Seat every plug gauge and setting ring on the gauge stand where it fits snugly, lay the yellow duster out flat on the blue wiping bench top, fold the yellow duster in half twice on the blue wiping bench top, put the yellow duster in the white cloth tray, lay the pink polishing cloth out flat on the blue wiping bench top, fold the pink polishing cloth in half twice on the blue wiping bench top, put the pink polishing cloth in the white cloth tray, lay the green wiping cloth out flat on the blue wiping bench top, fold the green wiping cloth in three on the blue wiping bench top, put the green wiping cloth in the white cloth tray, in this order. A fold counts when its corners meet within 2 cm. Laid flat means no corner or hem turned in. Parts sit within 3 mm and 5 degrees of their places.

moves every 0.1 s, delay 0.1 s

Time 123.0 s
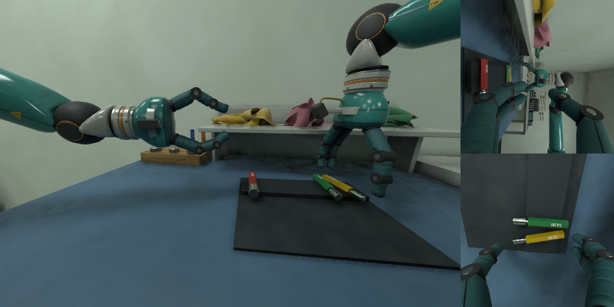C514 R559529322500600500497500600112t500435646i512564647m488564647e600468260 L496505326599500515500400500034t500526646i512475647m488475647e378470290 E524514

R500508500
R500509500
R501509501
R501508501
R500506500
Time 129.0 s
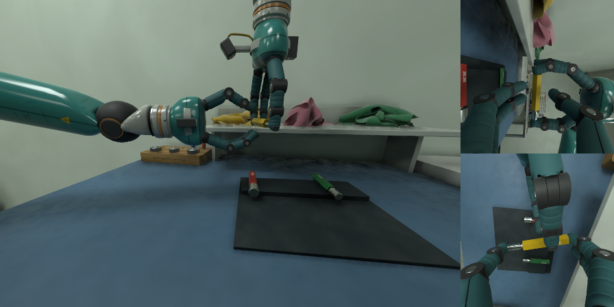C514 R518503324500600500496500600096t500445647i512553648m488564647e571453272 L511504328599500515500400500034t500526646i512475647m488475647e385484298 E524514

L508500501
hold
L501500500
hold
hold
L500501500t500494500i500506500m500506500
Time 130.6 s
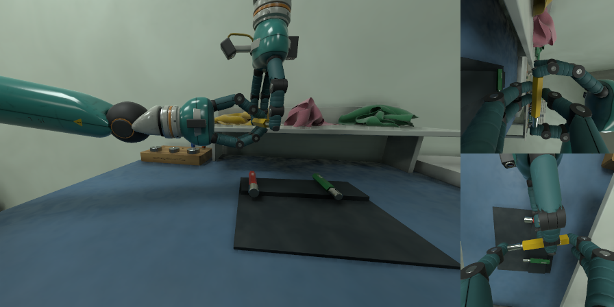C514 R518503324500600500496500600096t500445647i512554648m488564647e571453272 L515505329599500515500400500010t500513646i512486647m488486647e387487299 E524514

L500500500t500475485
Lt500474486i500522490m500522490
hold
Rt500504500i500494500 Lt500475486
Rt500501500i500498500
Rt500499500i500501500m500501500
Rt500498500i500502500m500503500
R501499500t500497500i500503500m500504500
R504498500t500496500i500504500
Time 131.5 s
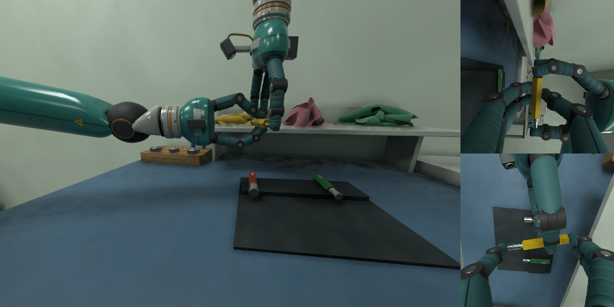C514 R518503324500600500496500600100t500443647i512555648m488566647e571453272 L515505329599500515500400500008t500512645i512487647m488487647e387488299 E524514

R508497499t500495500i500506500m500499500
R514496499t500495499i500506499m500496500
R518495499t500496499
R516495499t500497499i500503499
R512496499
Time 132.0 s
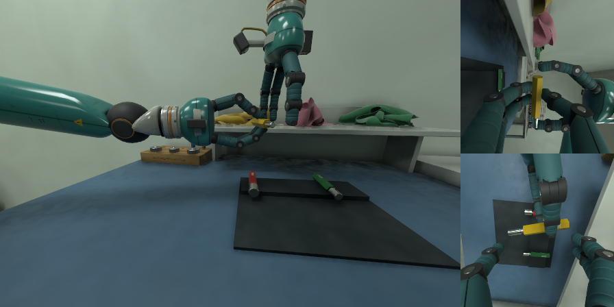C514 R525500324500600500496500600110t500437646i512563647m488564647e576452270 L515505329599500515500400500008t500512645i512487647m488487647e387488299 E524514

R506498499
hold
hold
hold
L496500499502499500500
R501500499 L490499499504499501500
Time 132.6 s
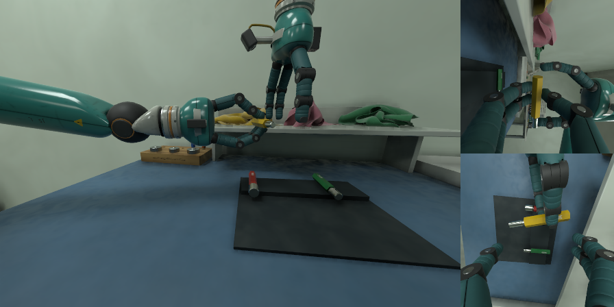C514 R526500324500600500496500600111t500436646i512563647m488563647e578452270 L514505329599500515500400500008t500512645i512487647m488487647e387488299 E524514

R502500498 L480499497508498502500
R503500497 L472498495512497502500
R502501497 L469498497514496503500
R501502497500501500500 L469497501515496503500
R499504498500502500500 L469499505515495504500
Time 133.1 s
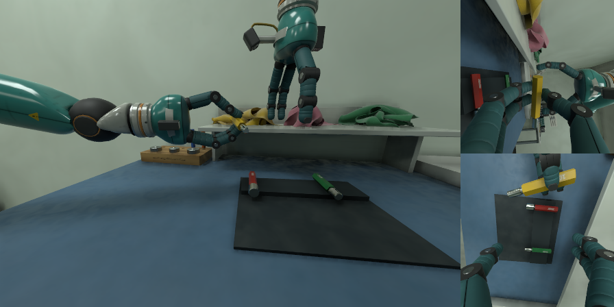C514 R527500323500600500496500600111t500436646i512563647m488564647e579452269 L502504328598501520505402481008t500512645i512487647m488487647e379482291 E524514

R497506499500503500500 L470500508515495505500
R495507500500503500500 L472500512515494505500
R493508500500504500500 L475499516515494506500
R492509501500504500500 L476499519514494506500
R491509501500504500500 L476500520514494506500
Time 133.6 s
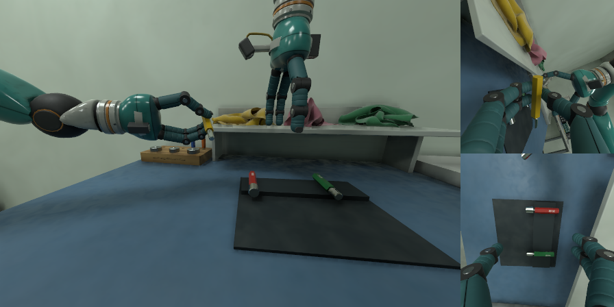C514 R525504322500600500503500600111t500436646i512563647m488564647e578454270 L485503335595504532519414453008t500512645i512487647m488487647e373465283 E524514

R491510501500504500500 L475501520514494506500
R492510501500504500500 L475500518514494506500
R493510501500504500500 L476499516514494506500
R492510501500504500500 L475498517515494506500e510474502
R492509501500504500500 L475498518515494506500
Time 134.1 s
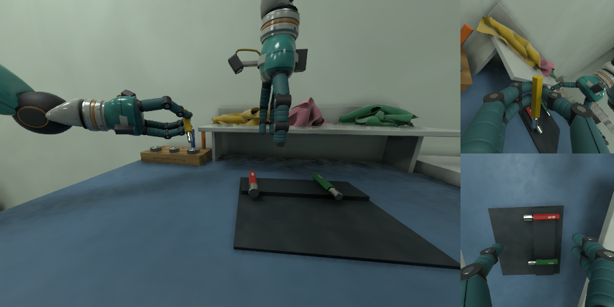C514 R520510323500600500511500599111t500436646i512563647m488564647e575456272 L471503345590505543535432435008t500512645i512487647m488487647e377450283 E524514

R491509502500504500500 L474499519514494506500
R492510501500503500500 L476500519514493506500
R493509501500503500500 L478500520514493507500
R494509501500503500500 L480502522513493507500
R494509501500503500500 L482503525512492507500
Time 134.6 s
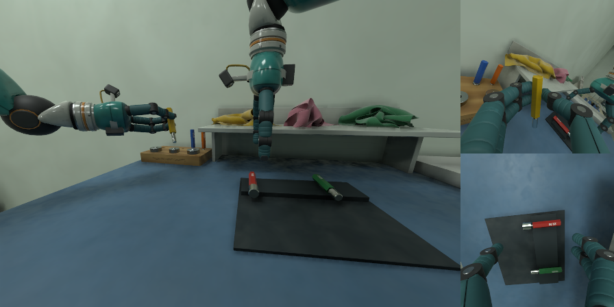C514 R518515322500600500515500599111t500436646i512563647m488564647e573459272 L461504353584503554549453426008t500512645i512487647m488487647e381447281 E524514

R495510501500503500500 L483504529512492507500
R496510500 L485503531512491508500
R497511500500502500500 L487506533511490508500e489535498
R498511500 L490506535509490507500
R499510500 L493507539508490507500
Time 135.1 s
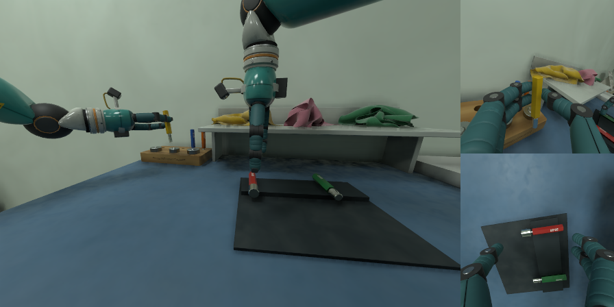C514 R514521323500600499521500598111t500436646i512563647m488564647e570462274 L451506373573501568567479429008t500512645i512487647m488487647e373465282 E524514

R500508500 L497505540508490507500
R501509500 L499506538507490507500
R501510501 L499507534506491507500
R500509502 L502509526504494505500
R500507503 L504511518502496503500
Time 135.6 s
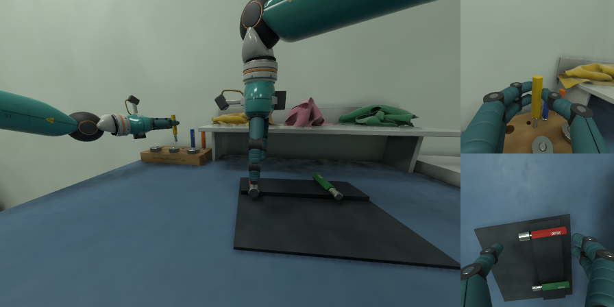C514 R514525324500600500521500598111t500436646i512563647m488564647e570464274 L450509391562500578578495438008t500512645i512487647m488487647e375483285 E524514

R501506504 L505511513502498502500
R501505504 L506510509501499502500
R500504504 L506508507
R500503503 L505507505500499501500
R500502501 L503504503
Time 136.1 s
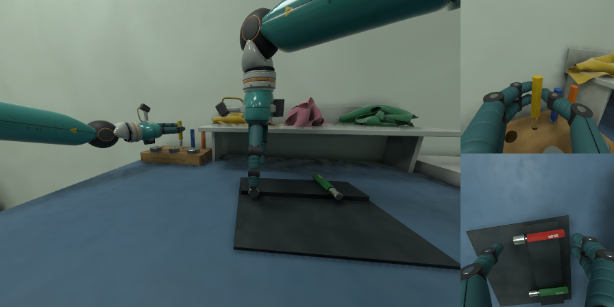C514 R514528326500600500521500598111t500436646i512563647m488564647e568466274 L453515398560501580580500440008t500512645i512487647m488487647e380494290 E524514

hold
hold
hold
L499501500
L499502500
L500503500t500476487m500523489
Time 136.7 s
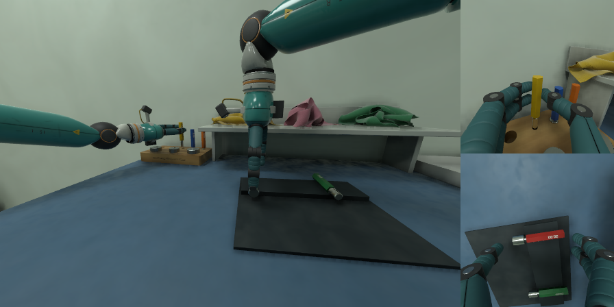C514 R514528326500600500521500598111t500436646i512563647m488564647e568466275 L453515398560501580580500440008t500512645i512487647m488487647e380494290 E524514

L500503500
L500503500
L500503500
L501503500
hold
